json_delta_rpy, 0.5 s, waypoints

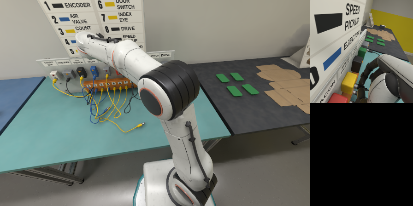R 633 206 991, 37 -1 -93, -2 -100 0, 0, tips 23 52 154, 29 80 157, 9 64 89, -15 61 79, -31 59 72. Base. Head -8 49. Camera 19 147 1410, 65 -9 -75, -14 -99 0

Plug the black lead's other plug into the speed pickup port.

{"arm": {"position": {"x": -0.4, "y": 0.1, "z": -0.2}, "rotation": {"roll": 0.0, "pitch": 0.0, "yaw": 0.1}, "grip": 0.03, "thumb": {"thumb_x": 0.1, "thumb_y": -3.1, "thumb_z": 0.0}, "index": {"index_x": 0.9, "index_y": 4.3, "index_z": 0.2}, "middle": {"middle_x": 0.0, "middle_y": -0.3, "middle_z": 0.4}, "ring": {"ring_x": 0.0, "ring_y": -0.2, "ring_z": 0.0}, "little": {"little_x": 0.9, "little_y": -0.4, "little_z": 0.4}}, "base": {"forward": 0.2, "left": 0.0, "turn_left": 0.0}, "head": {"pan": 0.1, "tilt": 0.0}}
